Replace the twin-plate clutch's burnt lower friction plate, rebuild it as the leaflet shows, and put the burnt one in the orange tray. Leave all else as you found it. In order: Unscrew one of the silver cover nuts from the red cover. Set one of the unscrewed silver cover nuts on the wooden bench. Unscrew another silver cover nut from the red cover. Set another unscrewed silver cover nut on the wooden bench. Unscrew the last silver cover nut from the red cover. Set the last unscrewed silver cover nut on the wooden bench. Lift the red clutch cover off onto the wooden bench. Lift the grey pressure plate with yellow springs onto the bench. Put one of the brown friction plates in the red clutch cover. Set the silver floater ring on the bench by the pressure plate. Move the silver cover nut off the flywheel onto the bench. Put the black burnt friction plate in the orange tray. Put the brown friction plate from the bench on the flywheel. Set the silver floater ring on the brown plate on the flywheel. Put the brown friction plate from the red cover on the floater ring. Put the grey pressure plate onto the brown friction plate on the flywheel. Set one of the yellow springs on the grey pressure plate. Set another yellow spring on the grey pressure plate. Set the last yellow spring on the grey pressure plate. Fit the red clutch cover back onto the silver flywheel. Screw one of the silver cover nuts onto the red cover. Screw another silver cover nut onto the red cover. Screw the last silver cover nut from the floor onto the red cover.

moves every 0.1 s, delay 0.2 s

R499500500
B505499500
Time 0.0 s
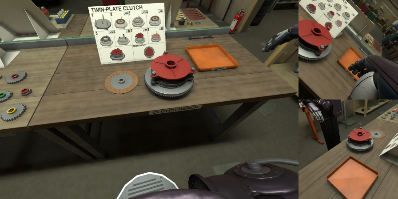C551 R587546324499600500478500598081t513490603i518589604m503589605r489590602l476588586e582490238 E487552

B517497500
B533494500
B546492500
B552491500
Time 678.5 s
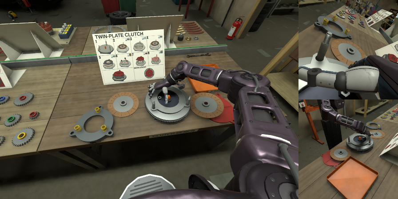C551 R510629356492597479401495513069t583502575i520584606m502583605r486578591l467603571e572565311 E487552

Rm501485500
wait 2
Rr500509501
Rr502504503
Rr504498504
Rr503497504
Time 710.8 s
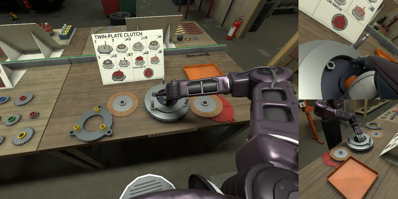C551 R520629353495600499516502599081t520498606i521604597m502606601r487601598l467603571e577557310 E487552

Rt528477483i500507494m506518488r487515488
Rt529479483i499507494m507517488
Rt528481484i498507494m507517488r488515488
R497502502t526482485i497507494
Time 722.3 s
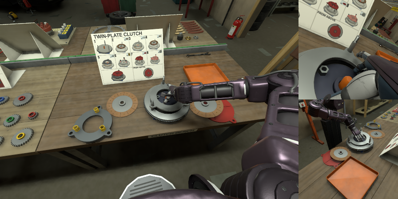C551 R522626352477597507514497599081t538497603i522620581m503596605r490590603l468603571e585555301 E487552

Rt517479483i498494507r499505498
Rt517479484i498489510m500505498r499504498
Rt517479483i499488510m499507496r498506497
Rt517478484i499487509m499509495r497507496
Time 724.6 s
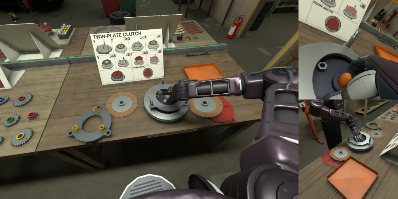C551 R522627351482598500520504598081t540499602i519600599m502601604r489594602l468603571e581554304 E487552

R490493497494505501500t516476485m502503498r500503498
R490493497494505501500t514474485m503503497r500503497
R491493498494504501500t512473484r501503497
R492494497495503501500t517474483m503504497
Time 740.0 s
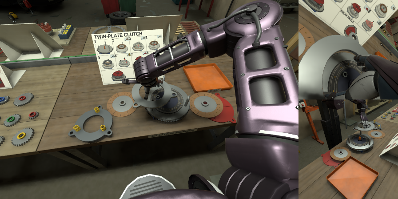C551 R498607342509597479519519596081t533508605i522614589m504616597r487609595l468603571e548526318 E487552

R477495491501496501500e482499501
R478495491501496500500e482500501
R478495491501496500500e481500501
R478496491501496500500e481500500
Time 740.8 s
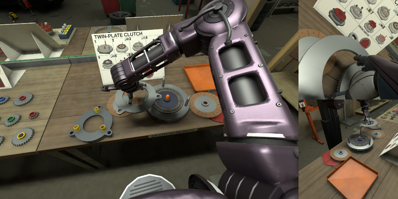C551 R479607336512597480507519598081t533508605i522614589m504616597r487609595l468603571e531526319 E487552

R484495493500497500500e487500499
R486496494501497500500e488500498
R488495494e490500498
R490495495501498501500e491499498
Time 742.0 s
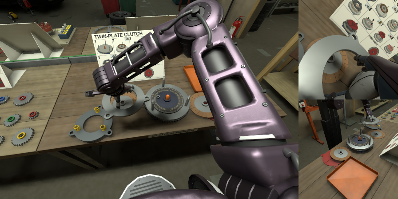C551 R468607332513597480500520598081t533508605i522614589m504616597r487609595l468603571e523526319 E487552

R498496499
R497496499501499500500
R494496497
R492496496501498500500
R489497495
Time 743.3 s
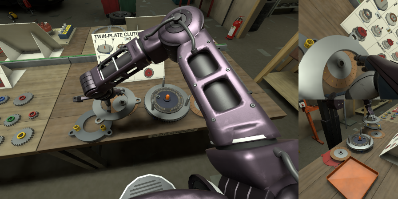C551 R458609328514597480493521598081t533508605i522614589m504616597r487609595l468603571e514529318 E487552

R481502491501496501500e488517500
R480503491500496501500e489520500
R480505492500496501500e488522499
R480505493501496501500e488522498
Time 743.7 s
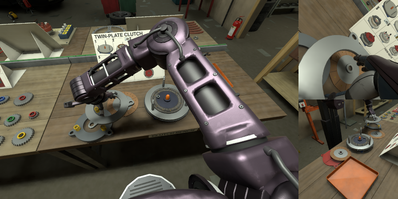C551 R449612325515597480486522597081t533508605i522614589m504616597r487609595l468603571e507537317 E487552

R481504493501496501500e488521497
R483504493500496501500e489521497
R483504492500496501500e490519497
R484505493500496501500
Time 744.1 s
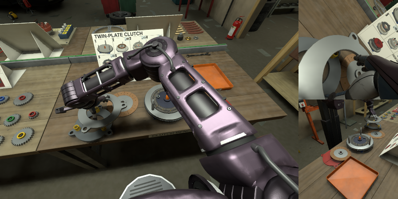C551 R441614322516597480481523595081t533508605i522614589m504616597r487609595l468603571e502545316 E487552

R485506492501497501500e488515494
R486505493501497500500e490516494
R487504494501497500500t496468491i499504496m494512489r498509492e491512494
R489504496500497501500t490467491i498506493m489515484r498507493e491507495
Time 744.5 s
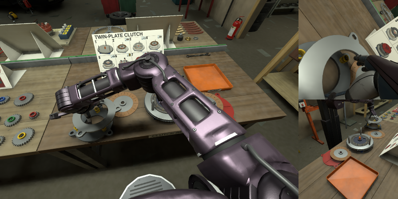C551 R435619320517597480476524594081t533508605i522614589m504616597r487609595l468603571e499552314 E487552

R491503496t487466491i497506493m484514484r497506494e492504495
R493502496501498501500t491466489m484514484r498506493
R495500496t493466488m484513483r499510490
R497500496t495466488i505506494m488513483r501514485e498508498
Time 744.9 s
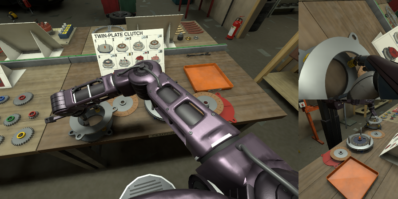C551 R430623318517596479473525593081t519507607i518614589m499617596r484611592l468603571e495557311 E487552

R498497498501499500500
R499496499
hold
hold
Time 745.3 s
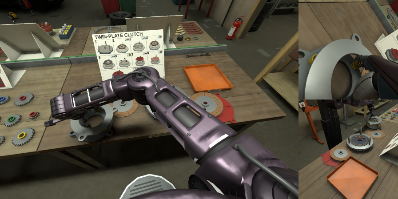C551 R429624318517596480471524593081t511508607i520615588m493619594r483614588l468603571e494560311 E487552

R500496499
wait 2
R500496499
R499497498
R499498498
R498499498
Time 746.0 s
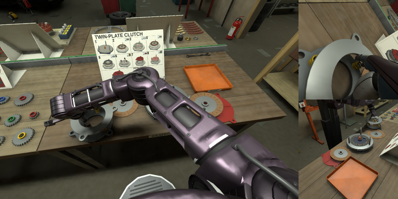C551 R428624318517596480471525592081t510509607i520616587m493620593r483615587l468603571e494560311 E487552

R498499498
R498499498
R498500498
R497500498
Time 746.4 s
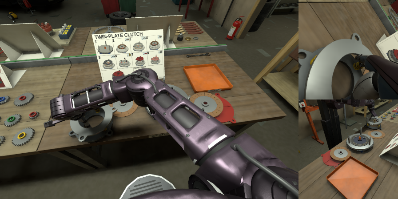C551 R427625317517596480471525592081t510509607i520616587m493620593r483615587l468603571e493561310 E487552

R497500498
R497500498t497469491i503501498m511510491r504506495
R497500498t495471491i504504495m515512488r506507494
R497500498t495472491i504505493m515514484r507508492
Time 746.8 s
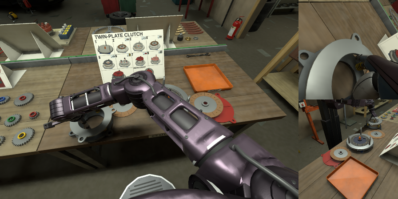C551 R426627317517596480471525592081t510509607i520616587m493620593r483615587l468603571e492562309 E487552

R498499498501500500500t497473492i502508491m514514483r501510488
R498498498i499510489m507514483r493512485
R499497499t495472491i496508492m499514483r484511484
R500497499501500500500e500506499
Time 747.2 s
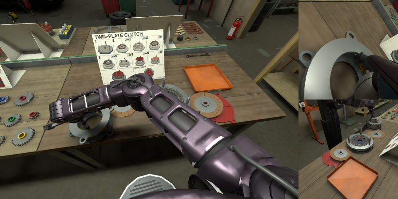C551 R425629316517596480471525592081t507511606i525616586m508625590r493619584l468603571e491563308 E487552

R500498499500500499500
hold
R500498499500500500500
R501498499500500500500
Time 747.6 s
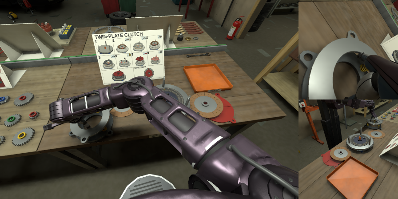C551 R425630316518596479471526592081t503514606i519620582m503629586r485623580l468603571e491565307 E487552

R501498499
R500498499500500499500
R500498499500500499500
R500498499500500499500
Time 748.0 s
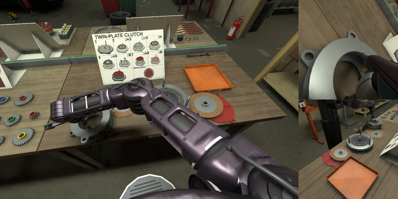C551 R425631316518596477471528591081t502514606i519620582m502629586r485623580l468603571e490566307 E487552

R500498499
R500498499501500500500
R500498499
R501498499t493466489m496499501r501499501
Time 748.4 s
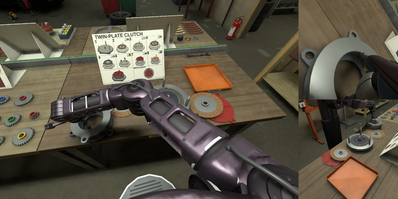C551 R425631316519595475471530591081t502514606i519620582m502629586r484623581l468603571e490567307 E487552

R501499499t489467489i502501499m493498501r502502498
R501500500t486468488i502500500m490498501r503505493
Rt488472488m490501496r503505492
Rt494475491m495505493
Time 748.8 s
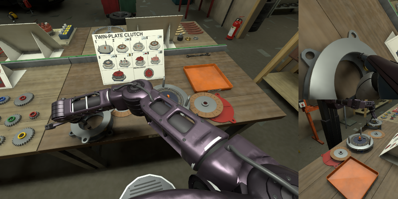C551 R425632316519595476471529591081t495511604i519618585m498625589r485622582l468603571e490567307 E487552

Rt500474493m500507491
hold
R500499499498500499500t508479498i502501499m507503498r500499502
Rt515493501i502499501m510502499r499496506
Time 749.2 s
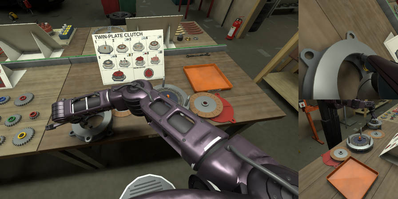C551 R425632317518596477471528592081t490512603i519618584m494627587r485622580l468603571e490567307 E487552

Ri501498502m513501500r498495507
Rt513492500i501498502m511503497r498494507
Rt510492499m503503496r499493507
R501503498497500500500t511492499m493501499r499499501
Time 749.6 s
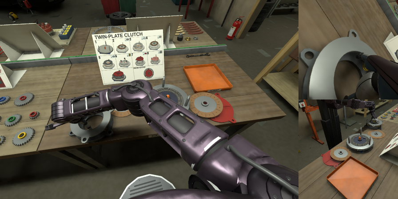C551 R424632317519595477471528592081t506513606i521618585m504628587r485622582l468603571e490567307 E487552

Rt512492499m489500500r499503495
Rt512492499m493500500r500505493
Rt513492499m497499500r500505492
R500502499t514491498r500502495
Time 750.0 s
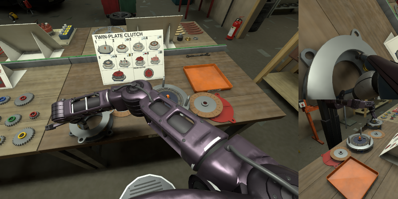C551 R424632317519596477471528591081t517515607i521617586m500629586r485623581l468603571e489567307 E487552

Rt515491498r499501497
Rt513492498r497500500
Rt507492498r494497504
Rt497492499r492494507l500501500
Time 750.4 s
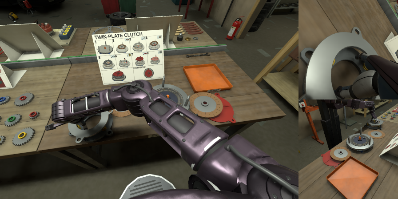C551 R424632317519595477471528591081t526519607i521617586m499628586r488623579l468603571e489567307 E487552

R500502499497501500500t495493500r490494507
R501502499t496494500r492494507
Rr495494507
Rr499492508
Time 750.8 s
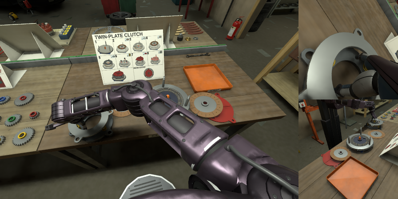C551 R424632317519595477471528591081t527520606i521617586m499628586r483623580l468604571e489567307 E487552

Rr502494507
Rt499492500r505497503
Rt499495500r506499501
Rt497495500r507501498
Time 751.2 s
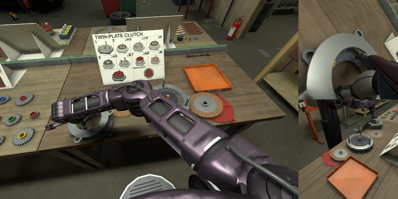C551 R424632317519595476470528591081t525519606i521617586m499628586r482622581l468604571e490567307 E487552

Rt495495500r506499500
Rt494495500r503498502
Rr498495505
Rr493492508
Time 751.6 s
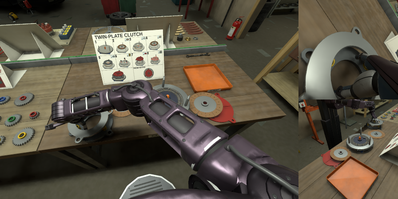C551 R424632316518595476471529591081t523518607i521617586m500628586r489624579l468604571e489567307 E487552

Rt500495500r489490511
Rt503495499r487490510
Rt506494499r488491509
Rt507495499r493489510
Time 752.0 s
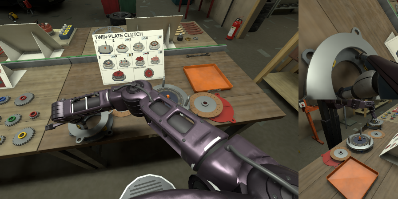C551 R424632317519595476471528591081t520518607i521617586m499628586r485623580l468604571e490567307 E487552

Rr497489510
Rt505495499r500494507
Rt505494499r504496504
Rr506498502
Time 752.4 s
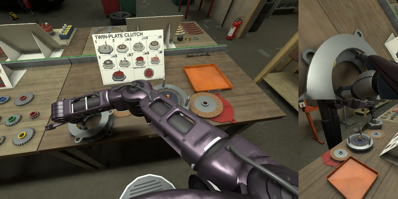C551 R424632317519595477470528591081t524518607i521617586m499628586r481621582l468604571e490567307 E487552

R501501498t502495500r507505493
R500500498t499496500m500500501r507506492
R500498498t497496500m500498503
R500497499t494495500m500500501r500505492
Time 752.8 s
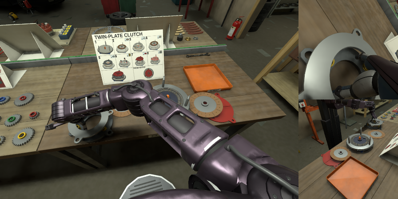C551 R424632316519595476471529591081t527517606i521617586m499628586r488623581l468604571e489567307 E487552

R501496500t493495500r495504493l498502497
Rt493495500r490504493l498503494
R501497500r486504493l498502496
Rt499495500r486503492l501500500
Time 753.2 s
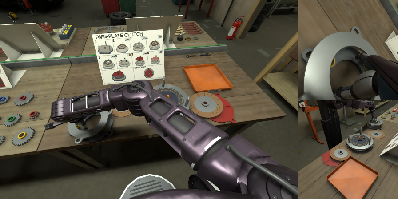C551 R425632316519595474471531591081t522518607i521617586m500628587r489624579l468604571e490567307 E487552

Rt504494499
Rt507493499r493502494
hold
Rt500488500r508499504l499500500
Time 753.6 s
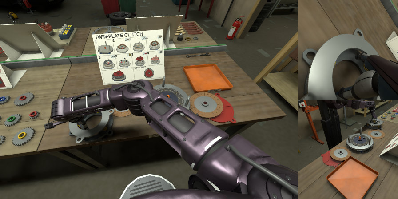C551 R425631316519595474471531590081t518520607i521617586m499628586r480623580l468605570e490567307 E487552

Rt502494500r512496507
Rt503494499r514495506
Rr512494506l500499500
Rr505497503
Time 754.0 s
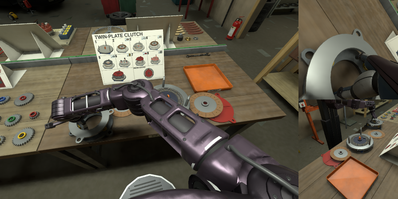C551 R425631316519595474471530591081t521518607i521617586m499628586r486622582l467605570e490567307 E487552

Rr497500499l501499501
Rt502496500r491505494
Rt503495500m495501498r493504495
Rt504495500m495503495r493505493
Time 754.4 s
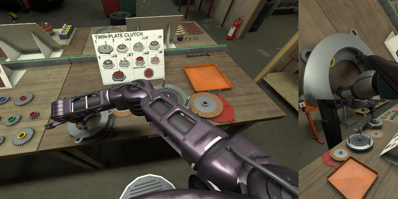C551 R425631316519595475471530591081t524517606i521617586m501628587r490620585l468604571e490567307 E487552

Rm497502496r490504493
Rt502493499m498501497r488504493
Rt499493499m500502497r487505490
Rt497492500m503504497r488507488
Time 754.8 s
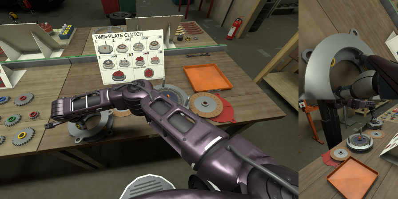C551 R425631316519595474471531591081t525519607i521617586m497628586r487620584l468603572e490567307 E487552

hold
Rt498491500m504500501r505499503
Rt501491500m506492509r511495507
Rt502491500r510496506
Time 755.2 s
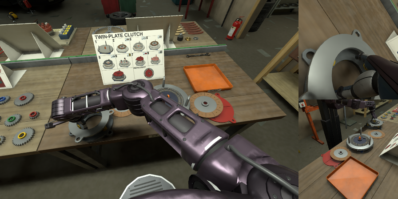C551 R425631316519595473471531590081t522521607i521617586m499630584r479619582l468603572e490567307 E487552

Rt499493500r506496504
Rt495494500
Rt491495500
Rt489495499
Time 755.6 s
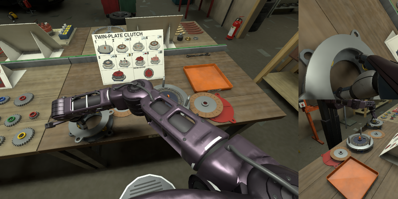C551 R425631317519595474472531591081t523519607i521617586m505623593r490615589l468603572e490567307 E487552

hold
Rt498494499
Rt505493499
Rt504493499
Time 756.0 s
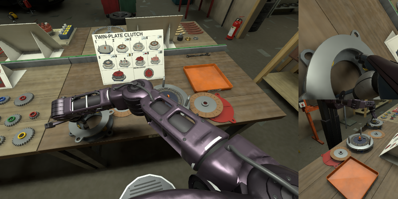C551 R425631316519595474472530591081t514519607i521617586m505622593r491614589l468603572e490567307 E487552

Rt504493499
Rt504494499
Rt504494499
Rt504494499
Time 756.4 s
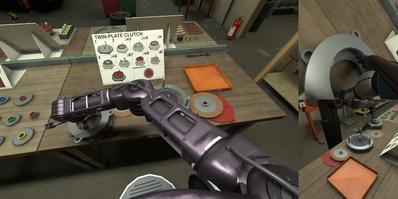C551 R425631316519595474471530591081t517518606i521617586m505622593r491614589l468603572e490567307 E487552

Rt504494499
Rt504494499
Rt504494499
Rt504494499
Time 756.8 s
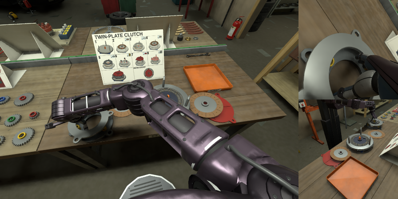C551 R425632316519595474471530591081t522517606i521617586m505622593r491614589l468603572e490567307 E487552

Rt504494499
Rt504494499
Rt504494499
Rt504494499
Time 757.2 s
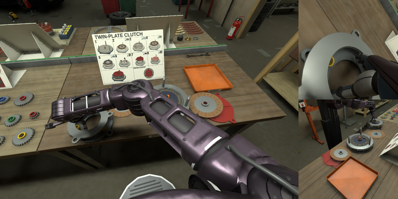C551 R425632316519595474471530591081t526517606i521617586m505622593r491614589l468603572e490567307 E487552

hold
hold
Rt501494499
Rt500495500
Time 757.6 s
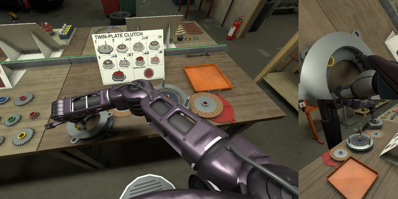C551 R425631316519595474471530591081t529517606i521617586m505622593r491614589l468603572e490567307 E487552

Rt498495500
Rt497495500
R500499500
R500499502t498494500
Rt500495500
R501498501t501495499
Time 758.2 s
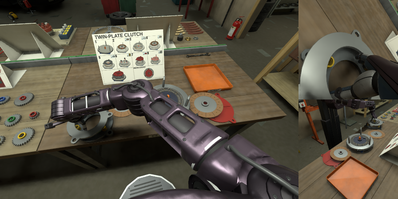C551 R425631316519595474471530591081t527516606i521617586m505622593r491614589l468603572e490567307 E487552

Rt502496499
Rt501495499
hold
Rt500497500
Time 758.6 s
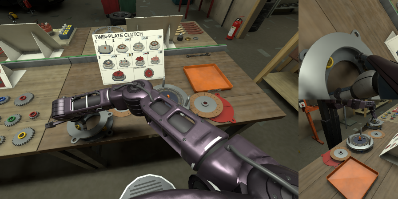C551 R425632317519595474471530591081t528514606i521617586m505622593r491614589l468603572e490567307 E487552

Rt512507498i500501499m500500499r500501500
Rt529520491i501502498m500502497r499502498
Rt536540477i501503496m499505495r497504496l499500500
Rt519555464i501503496m499506494r497505495
Rt492553465m499503497r497506494l499500500
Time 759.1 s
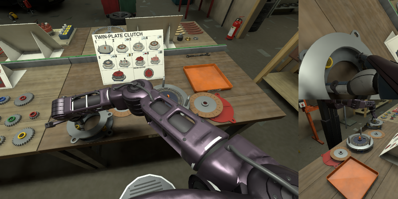C551 R424631317519595474471530591075t556533597i522618584m505624591r490615589l468603572e490567307 E487552

Rt485540474m500502497r496505495l499500500
Rt488517488i500499501
Rt496501500i496489512m499491508r498499501
Rt496487509i492463524m499456520r500473516l501489509
